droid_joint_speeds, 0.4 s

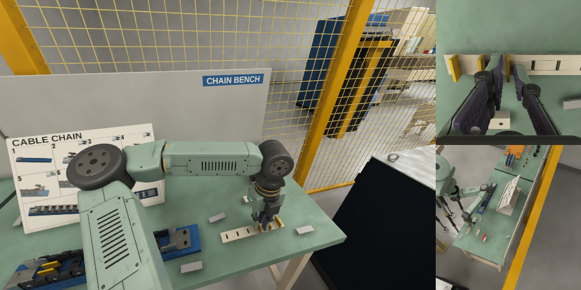R joints -23 107 78 129 69 88 -102, 475 -254 40, 0 0 -100, 10 99 0, 14. Torso joints 610. Base. Head -20 31. Camera 240 -31 502, 80 -29 -52, -34 -94 0

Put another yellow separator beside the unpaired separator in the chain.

[0.00, 0.00, 0.00, 0.00, 0.00, 0.00, 0.00, 1.00, 0.000, 0.000, 0.000, 0.000, 0.00, 0.00]
